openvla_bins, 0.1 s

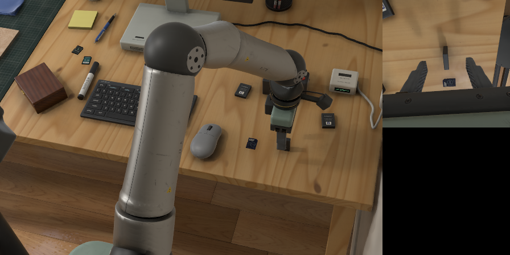R 223 14 1413, 10 62 78, -29 77 -57, 63. Camera 1934, -10 -62 -78

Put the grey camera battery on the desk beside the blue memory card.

127 123 119 128 128 128 164
